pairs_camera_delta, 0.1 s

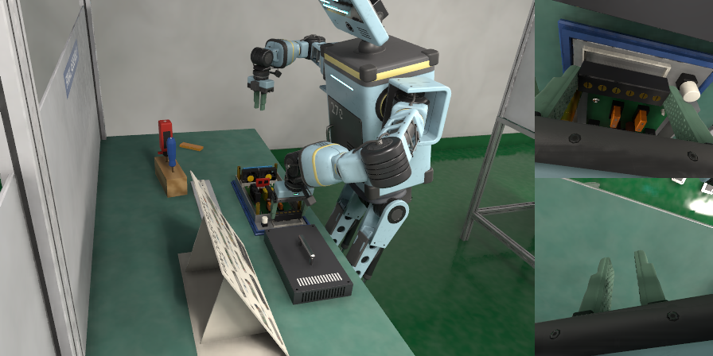R -33 -304 1921, -5 89 46, 72 35 -60, 24. L 65 110 1427, -14 74 66, -96 7 -28, 89. Base. Camera 806, 6 -88 -46

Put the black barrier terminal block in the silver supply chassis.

L: position x=+0 y=+6 z=+1 rotation rx=-0.3 ry=+0.3 rz=-0.6 grip=-10
